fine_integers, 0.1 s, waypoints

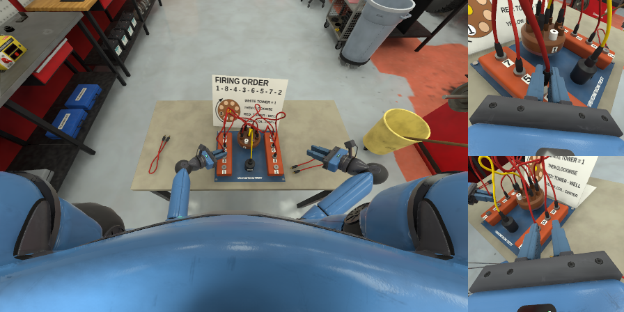R 432 -349 221, 66 61 -45, 68 -73 0, 23. L 484 56 104, 54 -77 -34, -82 -57 0, 14. Base. Head 0 63. Camera 93 0 832, 45 0 -89, 0 -100 0
43154,-34873,22072,-22196,-8757,-13755,2346,48443,5593,10378,19662,-10225,13747,1382,0,0,0,1,10992

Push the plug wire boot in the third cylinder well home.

43084,-34960,22006,-22127,-8877,-13766,2346,48443,5393,9178,19636,-10148,13702,43,17,-10,-6,56,10970
